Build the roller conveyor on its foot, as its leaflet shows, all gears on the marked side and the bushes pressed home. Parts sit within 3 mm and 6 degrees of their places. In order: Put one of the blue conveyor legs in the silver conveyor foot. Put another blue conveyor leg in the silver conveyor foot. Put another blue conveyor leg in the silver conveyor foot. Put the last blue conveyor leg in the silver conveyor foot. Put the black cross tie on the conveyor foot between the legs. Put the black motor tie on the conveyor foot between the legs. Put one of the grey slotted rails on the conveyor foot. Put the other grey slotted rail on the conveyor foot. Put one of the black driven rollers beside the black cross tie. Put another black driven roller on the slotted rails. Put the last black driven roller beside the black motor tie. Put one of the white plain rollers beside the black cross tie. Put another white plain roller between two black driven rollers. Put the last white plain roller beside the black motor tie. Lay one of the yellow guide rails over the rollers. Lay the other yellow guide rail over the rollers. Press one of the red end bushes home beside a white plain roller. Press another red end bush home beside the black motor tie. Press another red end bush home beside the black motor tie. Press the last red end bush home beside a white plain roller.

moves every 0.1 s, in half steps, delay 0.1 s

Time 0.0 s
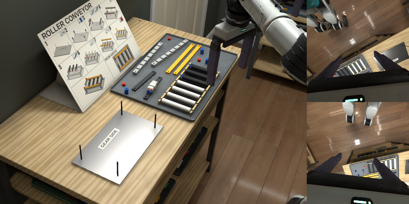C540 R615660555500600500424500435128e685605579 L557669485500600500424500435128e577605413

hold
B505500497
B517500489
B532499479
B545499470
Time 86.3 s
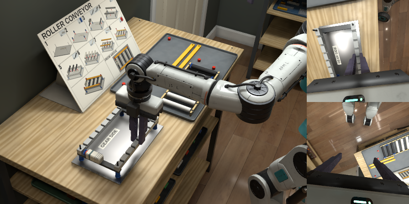C540 R608660598500600500414500449128e681604609 L494715461500600500589500454015e562646429

hold
L500496500
L500484500e500504500
L504470505500502500500e500504500
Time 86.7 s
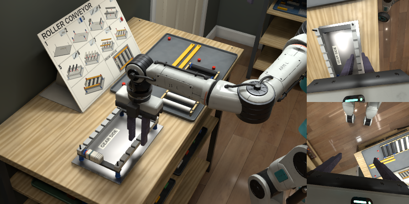C540 R608660598500600500414500449128e681604609 L494715461500600500589500454030e562646429

L517460530500506500500e500500500
L534458558500514500500e495500504
L550474585499532498500
L557492601499552498500
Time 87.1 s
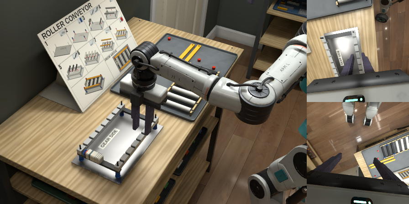C540 R608660598500600500414500449128e681604609 L498707467499600500586501449030e562647429

L562500604499562498500
L563502605502566499500
L564504607502566499500
L564506607501566497500e463494540
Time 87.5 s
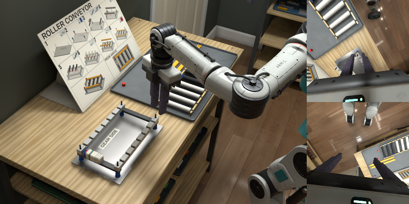C540 R608660598500600500414500449128e681604609 L511706490499600500556500417030e558644432

L562508608501566497500
L561508606502566499500
L563510605500566500500
L561510606502566499500
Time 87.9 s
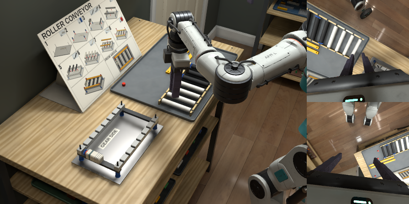C540 R608660598500600500414500449128e681604609 L524708514499600500508500400030e549641443

L561512606501564497500
L560516602501556497500
L555522595502538499500
L549526583502518499500
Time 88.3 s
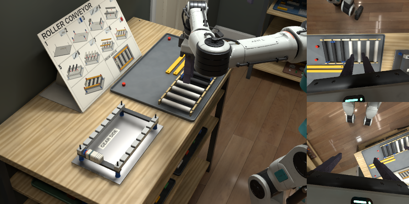C540 R608660598500600500414500449128e681604609 L538711537500600499462499408030e539636463

L534524558502506499500
L518520534
L507512515
hold
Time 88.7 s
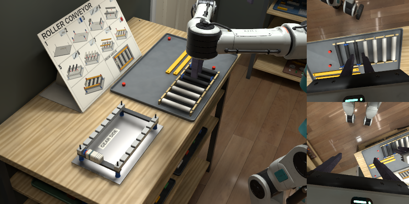C540 R608660598500600500414500449128e681604609 L546716551500600500454500411030e535636477

hold
L500498500
hold
hold
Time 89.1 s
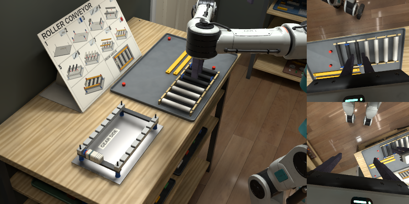C540 R608660598500600500414500449128e681604609 L546716551500600500454500411030e535636478

hold
L498516501
L498534501
Re499500498 L498540501e499502509
L498536501
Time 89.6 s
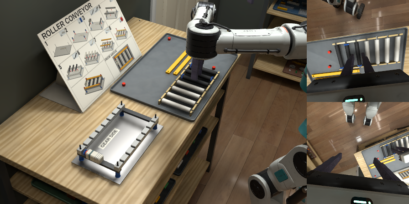C540 R608660598500600500414500449128e681604609 L546720551500600500454500411030e535637478

L498520501
hold
hold
hold
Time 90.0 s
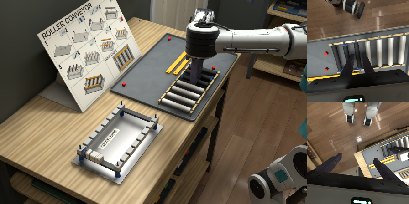C540 R608660598500600500414500449128e681604609 L546725551500600500454500411030e535637479

L500500500500500500470
hold
hold
hold
hold
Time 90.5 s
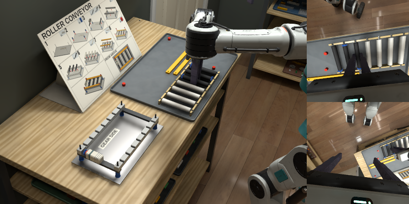C540 R608660598500600500414500449128e681604609 L546725551500600500454500411017e535637479

hold
L500494500
L500484500
L499462498
L496436493
L475430470
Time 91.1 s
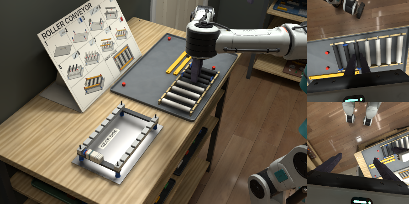C540 R608660598500600500414500449128e681604609 L546721551500600500454500411017e535636478

L445442438
L424462414
L416478402
L414488400
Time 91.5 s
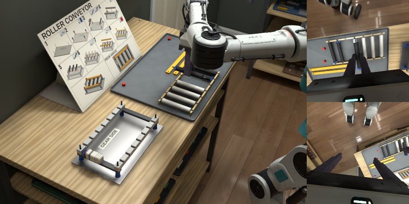C540 R608660598500600500414500449128e681604609 L535708539501600501454501411017e538636463

L414494400
L414496400
L413496398
L414496400e526516464
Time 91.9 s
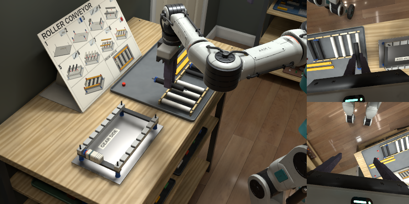C540 R608660598500600500414500449128e681604609 L516706517501600501454501411017e546640447

L414498400e521518474
L415500404
L419502409
L435502425
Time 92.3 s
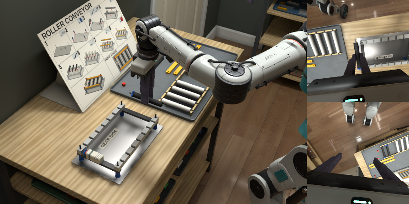C540 R608660598500600500414500449128e681604609 L498705495501600501454502411017e550642441

L454500450
L474500473
hold
hold
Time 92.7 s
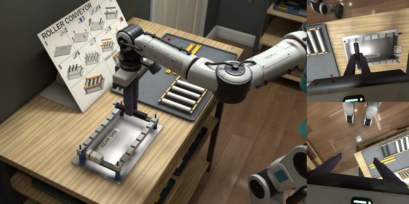C540 R608660598500600500414500449128e681604609 L487706482501600500454501411017e550642441

hold
hold
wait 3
L498514501
L498528501
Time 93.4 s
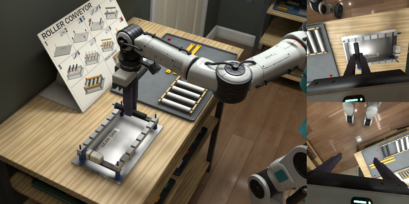C540 R608660598500600500414500449128e681604609 L487706482500600500454500411017e550642441

L500532500
L499530498
L499524498
L500518500
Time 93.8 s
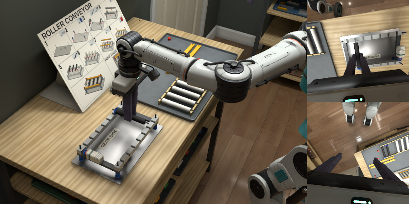C540 R608660598500600500414500449128e681604609 L487712482500600500454500411017e550642441

L501518502
L500518500
L500510500
L500502500
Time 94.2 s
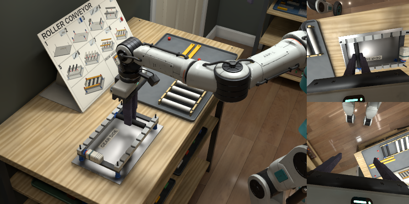C540 R608660598500600500414500449128e681604609 L487716482500600500454500411017e550642442

hold
hold
L500500500500500500513
hold
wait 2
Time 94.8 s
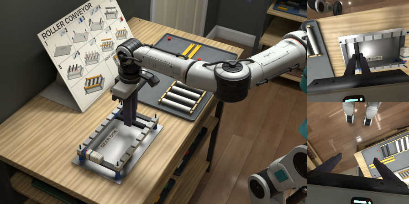C540 R608660598500600500414500449128e681604609 L487717482500600500454500411017e550642442

L500498500
L500484500
L504468505
L523454530
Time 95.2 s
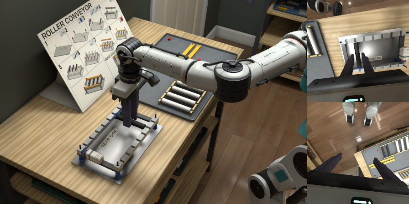C540 R608660598500600500414500449128e681604609 L487715482500600500454500411030e550642441

L545452559
L565470581
L576492595
L581504602
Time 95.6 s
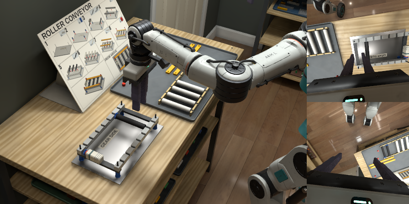C540 R608660598500600500414500449128e681604609 L496706494500600500454500411030e550641441

L581506603
L583506603
L583506603
L581508602
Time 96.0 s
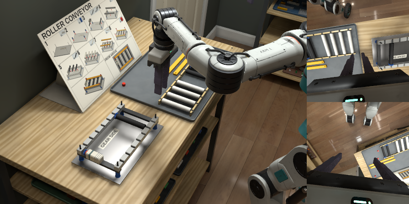C540 R608660598500600500414500449128e681604609 L514707516499600499454499411030e545639448

Re500500500 L581508602e467482572
L581508602e469478584
L581506602e474480591
L582512599e479484602
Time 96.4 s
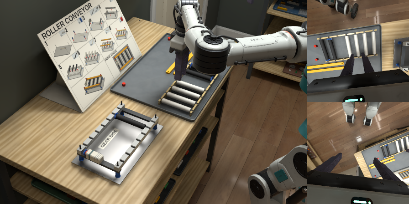C540 R608660598500600500414500449128e681604609 L531709539499600500454499411030e538635465

L580514600e486482604
L574518593
L566524583
L548526560
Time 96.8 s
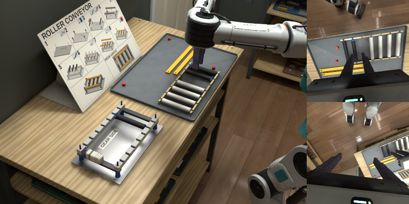C540 R608660598500600500414500449128e681604609 L549712561500600499454499411030e535632488

L527522535
L510510516
L501502504
hold
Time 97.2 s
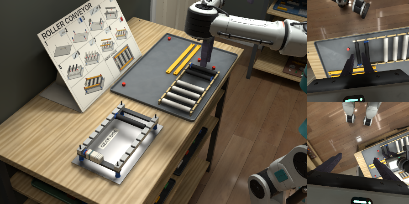C540 R608660598500600500414500449128e681604609 L556716570500600500454500411030e536633499

hold
hold
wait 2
L498516501
L497534499
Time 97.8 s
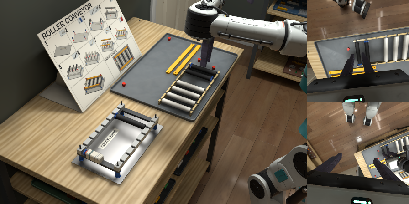C540 R608660598500600500414500449128e681604609 L556716570500600500454500411030e536633499

L497540499
L497536499
L498522501
hold
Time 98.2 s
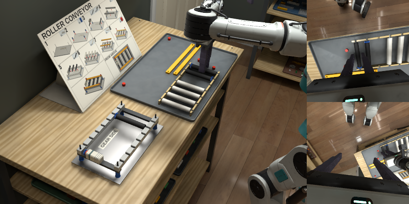C540 R608660598500600500414500449128e681604609 L555724570500600500454500411030e536637500

L500500500
hold
L500500500500500500470
hold
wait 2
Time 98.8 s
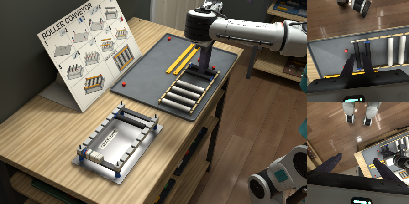C540 R608660598500600500414500449128e681604609 L555725570500600500454500411030e536637500

hold
hold
L500498500
L500488500
L500476500
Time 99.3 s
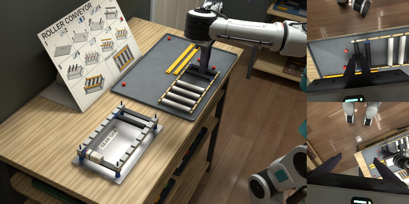C540 R608660598500600500414500449128e681604609 L555725570500600500454500411017e535637500

L499454496
L492434488e499468477
L469434458
L443448426
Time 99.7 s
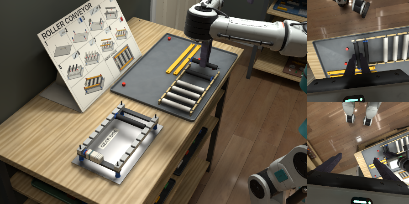C540 R608660598500600500414500449128e681604609 L554713568500600501454501411017e535632493

L431470407
L427488402
L424494401
L424494399
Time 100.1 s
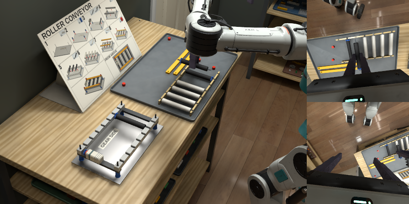C540 R608660598500600500414500449128e681604609 L541708550501600501454501411017e536634474

L424494399
L422494400
L422496400
L424498399
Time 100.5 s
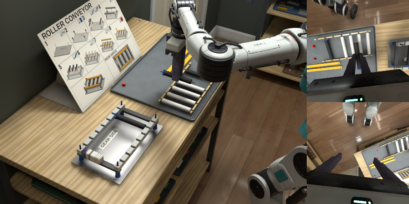C540 R608660598500600500414500449128e681604609 L522706525501600501454501411017e544639450

L424498401
L424498399
L424498399499500503500e525514468
L424500401e518514477
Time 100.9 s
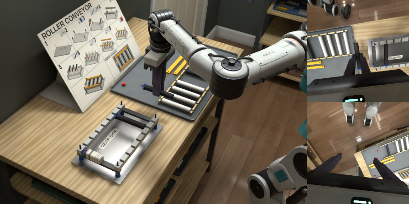C540 R608660598500600500414500449128e681604609 L507706505501600501454501411017e549641443

L424502401e509508489
L424502401e504504494
L428500406
L434500417
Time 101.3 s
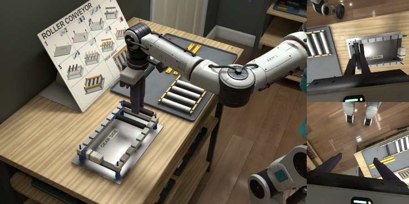C540 R608660598500600500414500449128e681604609 L491706483501600501454501411017e552643439

L450500441
L470500466
L485498486
hold
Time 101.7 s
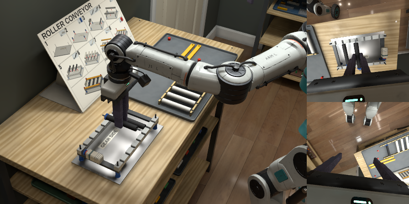C540 R608660598500600500414500449128e681604609 L480706468500600500454501411017e550642441

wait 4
L500500500
hold
hold
L500514500
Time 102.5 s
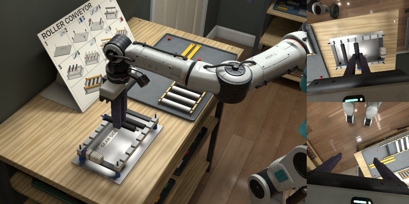C540 R608660598500600500414500449128e681604609 L480706468500600500454500411017e550642441

L500528500
L500532500
L500530500
L500524500
